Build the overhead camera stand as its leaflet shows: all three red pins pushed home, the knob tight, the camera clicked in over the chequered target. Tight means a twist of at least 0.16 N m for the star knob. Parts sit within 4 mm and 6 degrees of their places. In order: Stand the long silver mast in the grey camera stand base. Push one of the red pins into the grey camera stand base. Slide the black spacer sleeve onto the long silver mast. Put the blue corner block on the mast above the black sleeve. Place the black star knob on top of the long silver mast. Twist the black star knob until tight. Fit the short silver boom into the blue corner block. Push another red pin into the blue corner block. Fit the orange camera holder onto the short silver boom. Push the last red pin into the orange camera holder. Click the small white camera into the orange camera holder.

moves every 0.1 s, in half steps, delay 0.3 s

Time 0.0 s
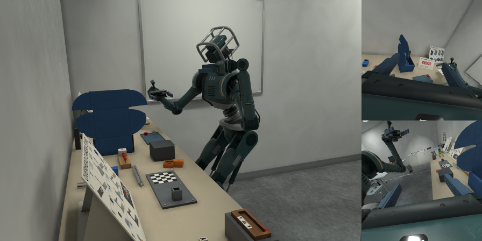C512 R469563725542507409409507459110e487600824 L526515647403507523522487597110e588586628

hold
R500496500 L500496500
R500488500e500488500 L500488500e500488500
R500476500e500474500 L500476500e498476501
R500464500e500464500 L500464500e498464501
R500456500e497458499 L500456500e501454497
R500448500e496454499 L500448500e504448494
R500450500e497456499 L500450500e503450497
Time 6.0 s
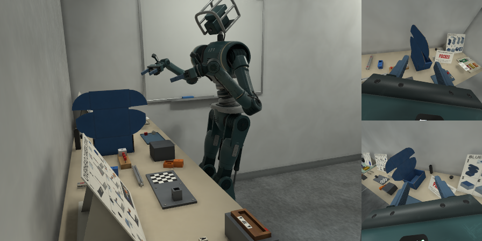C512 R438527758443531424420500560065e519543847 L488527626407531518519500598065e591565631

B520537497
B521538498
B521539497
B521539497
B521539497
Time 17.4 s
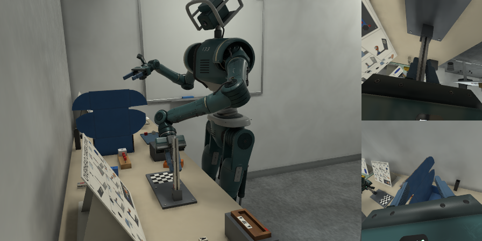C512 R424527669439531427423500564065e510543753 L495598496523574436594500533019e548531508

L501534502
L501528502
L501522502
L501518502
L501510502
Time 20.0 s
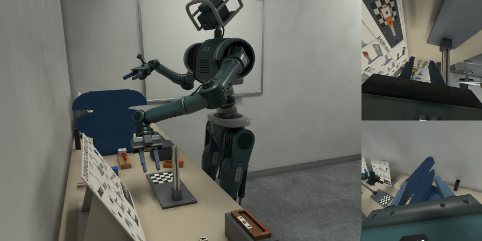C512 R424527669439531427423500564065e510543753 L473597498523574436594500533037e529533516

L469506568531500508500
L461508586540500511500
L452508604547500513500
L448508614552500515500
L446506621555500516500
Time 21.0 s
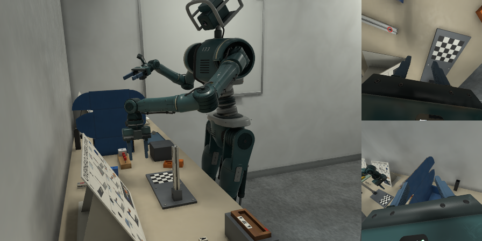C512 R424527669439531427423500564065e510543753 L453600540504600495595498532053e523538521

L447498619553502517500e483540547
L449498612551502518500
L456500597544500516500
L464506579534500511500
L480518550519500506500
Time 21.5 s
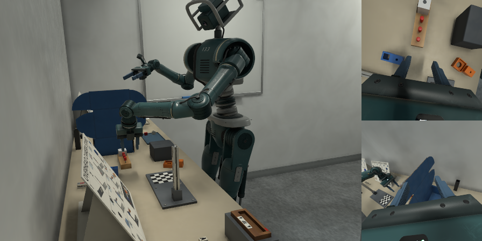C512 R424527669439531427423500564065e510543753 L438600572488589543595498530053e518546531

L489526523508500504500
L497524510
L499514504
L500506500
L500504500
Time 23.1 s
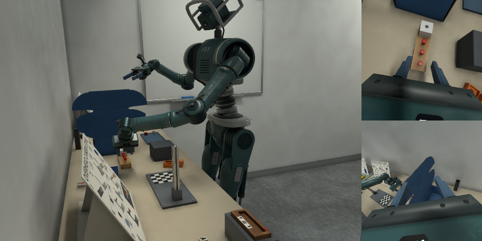C512 R424527669439531427423500564065e510543753 L429612585480577561595499532045e513554545

hold
L500500500498500501467
L500500500
hold
hold
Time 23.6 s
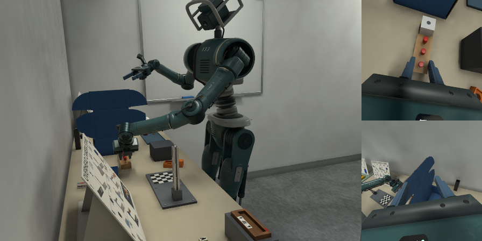C512 R424527669439531427423500564065e510543753 L429616586480576561595499533033e512554548

hold
hold
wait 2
L500496500
L500480500
L500464500
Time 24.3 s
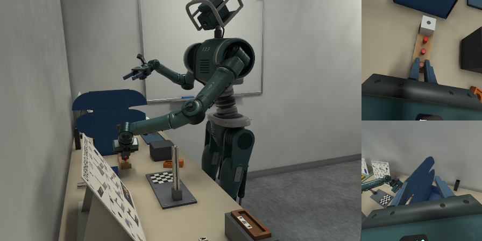C512 R424527669439531427423500564065e510543753 L429616586479577561595499533012e512554548

L500458500
L499464498
L500478500
L500492500
hold
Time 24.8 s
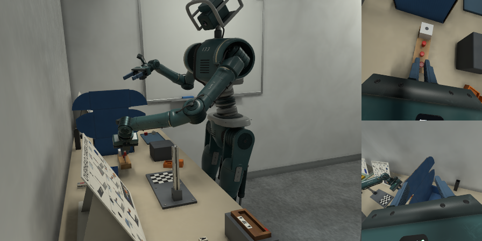C512 R424527669439531427423500564065e510543753 L429609586479577560594500533012e513553545

hold
L513502489498502507500
L527504475493508517500
L543506459490512527500
L554506449487514534500
L568506440483518542500e606514441
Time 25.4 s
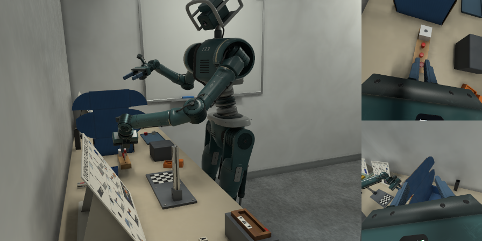C512 R424527670439531427423500564065e510543753 L430607585479577560595501532012e515553542

L576506433478520546500
L578508427474520545500
L578508427469520545500
L579508429466520542500
L578508427463520539500
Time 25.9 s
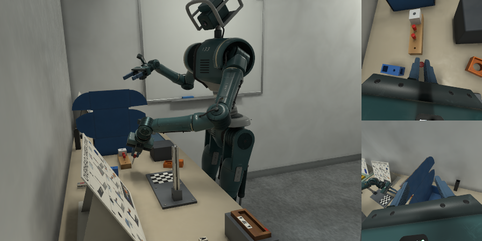C512 R424527669439531427423500564065e510543753 L446609571461576552592537515012e539556527

L578510427458518536500
L578510427455518533500
L578510427453516530500
L578508427454516525500
L571508436456514520500
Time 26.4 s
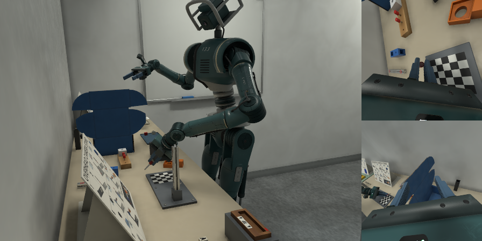C512 R424527669439531427423500564065e510543753 L467611551441573535571567480012e567545515

L564506441457512516500
L562508442457510511500
L563508439455510510500
L566508436452510509500
L572510429448510504500
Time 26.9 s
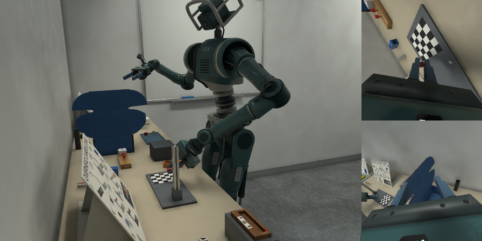C512 R424527669439531427423500564065e510543753 L487613533430570515550563441012e586533512

L577510426445510501500
L576510428444510499500
L567510438450508497500
L548514449460506495500
L526520461471504497500
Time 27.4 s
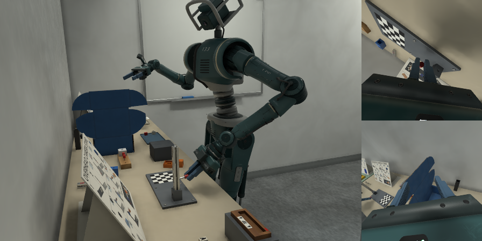C512 R424527669439531427423500564065e510543753 L505614516427567493539532414012e606533524

L499524475485502499500
L485524488
L483516495
L491510499e493516505
L496506499
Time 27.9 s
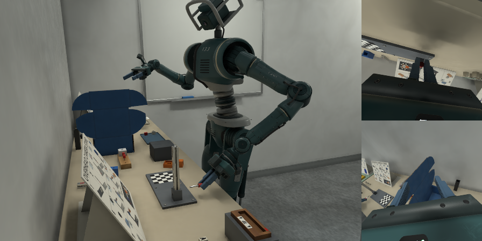C512 R424527669439531427423500564065e510543753 L516618504427564476533503406012e614539536

hold
hold
hold
L490506497501502502500
L482510496499504503500
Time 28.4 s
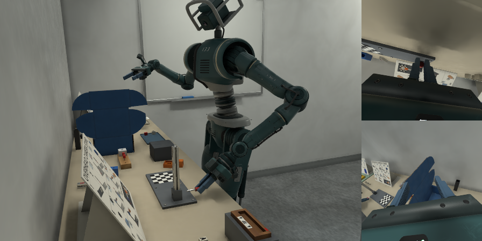C512 R424527669439531427423500564065e510543753 L513621503427564476534502406012e612543536

L479508495
L483504495500502500500
L483500495
L483500495
L485500495
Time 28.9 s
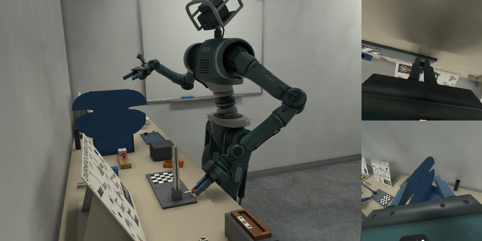C512 R424527669439531427423500564065e510543753 L509623502426563477532502405012e609544535

L487500494
L490500497
hold
hold
L487500498
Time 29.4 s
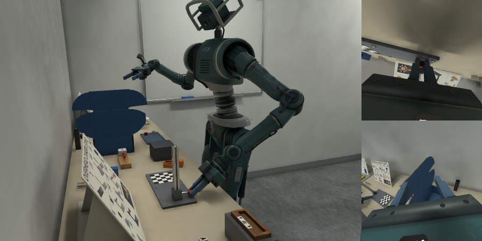C512 R424527669439531427423500564065e510543753 L506623500426563477532502405012e606545532

L475500494
L472500493
L476500494
L479500495
L476502494
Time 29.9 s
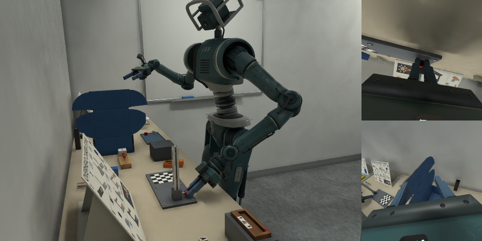C512 R425527669439531427423500564065e510543753 L502623499426563476532502405012e604547531

L484504497
hold
hold
hold
L494502500
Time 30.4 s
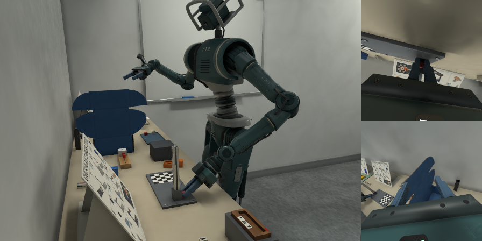C512 R425527670439531427423500564065e510543753 L499622498426563476532502405012e601547529

L496502501500502500515
L498502501
hold
L500500500
L505500502
L526492508
L545480514503498501538
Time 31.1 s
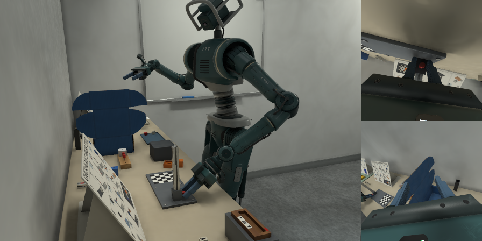C512 R424527669439531427423500564065e510543753 L499623498426563477531502405027e601547529

L545470518508494504500
L528462518517490507500
L505452520529482511500
L483446519540478516500
L475442520547474517500
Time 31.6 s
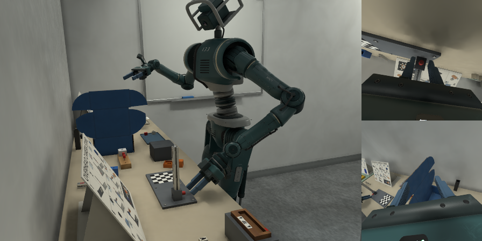C512 R425527669439531427423500564065e510543753 L506619501426563477533505406037e608543532

L471436521548474517500
L471436521550474516500
L473436520550474516500
L471436521550476514500
L472438523552476513500
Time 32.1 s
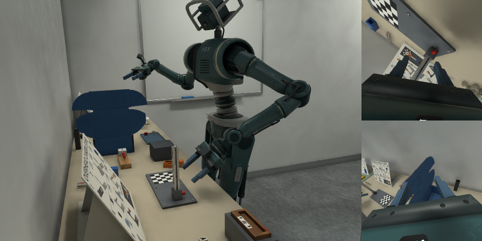C512 R424527669439531427423500564065e510543753 L503604507421560484548542423065e612536531

L472438523552478513500
L472436523551478512500
L471436521552478509500
L471436521553478511500
L472436523552480509500
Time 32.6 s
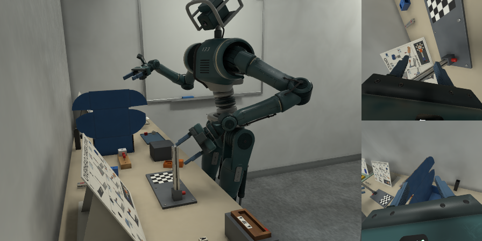C512 R424527669439531427423500564065e510543753 L495587513416554493553577465065e612534530

L472436523554480508500e486522503
L472438523555480506500
L472438523555482506500
L472436523555484506500
L472436523556484503500
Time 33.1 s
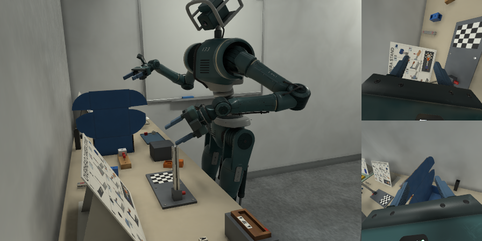C512 R424527669439531427423500564065e510543753 L488570520412548502548586517065e610540532

L472436523556484503500
L472438523556484501500e468508482
L472438523558484501500e466504476
L472436523558486501500e463502475
L472436523557488499500
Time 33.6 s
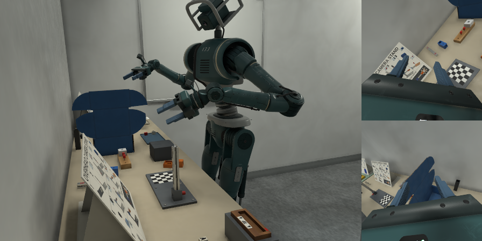C512 R424527669439531427423500564065e510543753 L480552526410542511538566565065e603546530

L474440522554490498500
L477448519546490498500
L482458515538492499500
L488468513529494498500
L492478507521496499500
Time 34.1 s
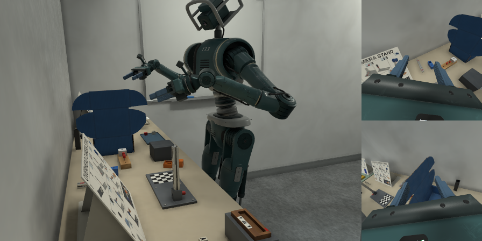C512 R424527669439531427423500564065e510543753 L473535532408535519528523593065e593546523

L495488504
hold
hold
hold
B499500503
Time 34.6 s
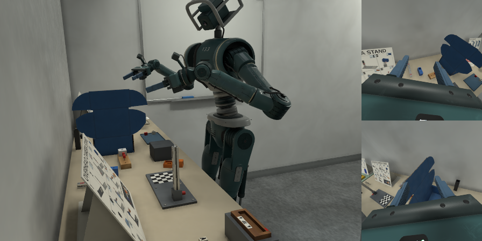C512 R424527669439531427423500564065e510543753 L470528535408531522523500597065e588546520

B495498512
B489495526
B484492540
B479489551
B475487561
B473485569
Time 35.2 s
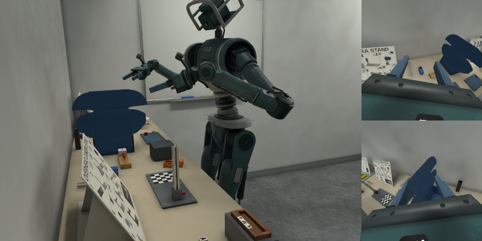C512 R425527666442531425421500561065e507543753 L475528533407531519520500598065e594546523

B471484573
B470484575
B470484575
B472485572
B474486567
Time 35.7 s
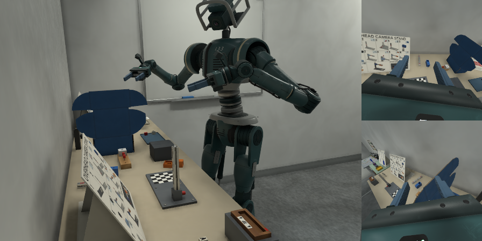C512 R432527647461531413409500541065e492543750 L511528529405531497497500600065e629546547

B477488558
B481490547
B486493536
B491495523
B496498510
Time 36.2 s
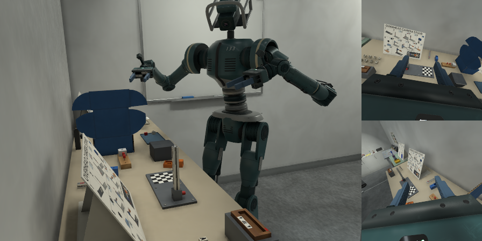C512 R444527628485531406401500516065e476543743 L552528535409531472471500596065e661546582

B498498508
B497496518
B494492532
B492488545
B490485556
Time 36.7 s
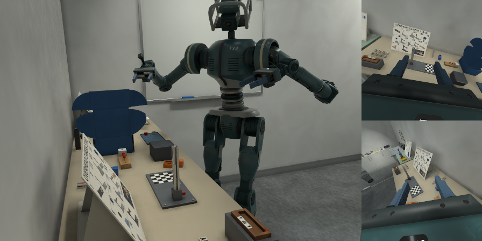C512 R449527623492531405400500508065e471543740 L563528538411531465464500593065e668546594

B488483565
B487482571
B487480575
B487480576
B487481573
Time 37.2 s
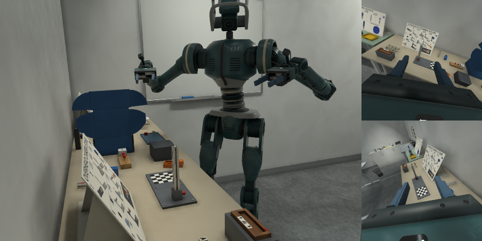C512 R457527609509531405400500490065e457543728 L584528546419531450448500585065e678546619

B488482569
B489483563
B491486554
B492489543
B494492531
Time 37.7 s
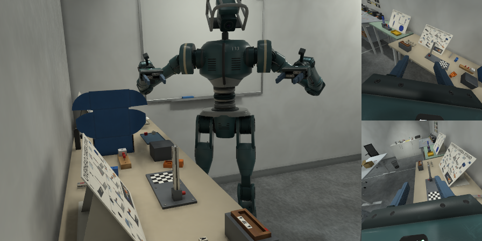C512 R473527591535531411407500464065e441543706 L613528565436531430426500568065e683546661

B497496517
hold
hold
hold
hold
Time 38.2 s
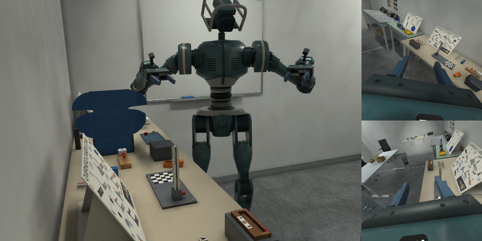C512 R484527583547531417413500451065e436543692 L625528578446531421417500557065e681546683

R489496506497498510494
R481490511497496520500
R469484520494494530500
R460480525490492538500
R451476528489488546500
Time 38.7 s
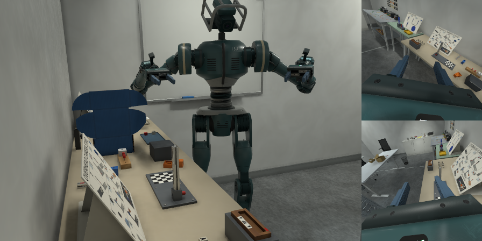C512 R483527583547531417413497450060e436543693 L626528577446531421417500556065e681546683

R446472532490486555500
R442470534489486557500
R442472534491484557500
R443476535492482556500
R441480536492480556500
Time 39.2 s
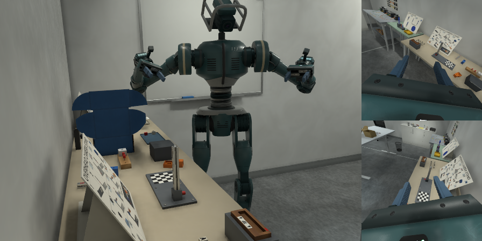C512 R473522589542540418424466445059e434540696 L626528578446531421417500556065e681546683

R439490537492478556500
R437500537494478555500
R435508538496478554500
R435512538498476554500
R436512540500474553500
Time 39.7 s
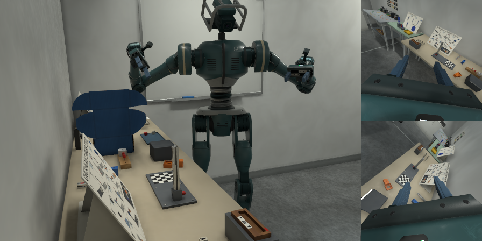C512 R458515599532552420462430440059e434539698 L626528578446531421417500556065e681546683

R434512541500474553500
R434512541502472552500
R434514541502470552500
R436512540504470552500
R436512540506470551500
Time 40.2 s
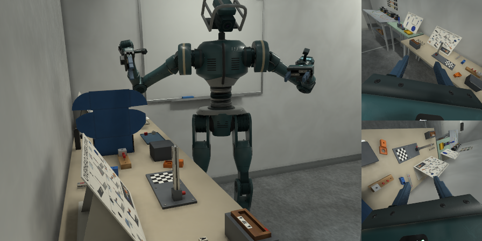C512 R439517611520563425519422440059e436540701 L626528578446531421417500556065e681546683

R436512540507468550500
R436512540509466548500e497488516
R436510540509466548500e497478527
R435512543511466549500e498474530
R435512543511464547500e499478526
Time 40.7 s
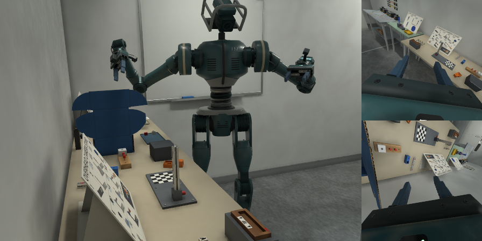C512 R421521622509572431568445451059e436540703 L626528578446531421417500556065e681546683

R435512543512462547500e498474530
R435510543514462546500e499474526
R436510542516462543500e497478516
R438512539517462541500
R438516539519462542500
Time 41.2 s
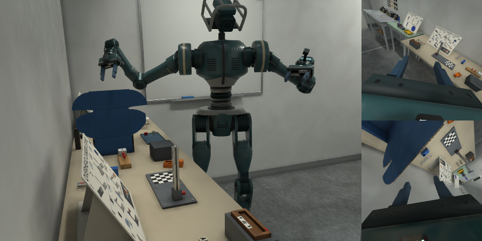C512 R404524633497579439596485476059e435534710 L626528578446531421417500556065e681546683

R443524537519460542500
R451534535520460539500
R458546530522460537500
R462552524522458537500
R464558524524458536500
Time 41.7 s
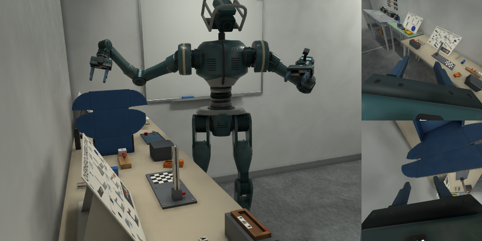C512 R389527643487584448597521509059e435530714 L626528578446531421417500556065e681546683

R466560525525458534500e514512514
R468562522527458533500e514524503
R469564520529458532500e513522506
R469566522530458530500e512514510
R470566523529456528500e510510511
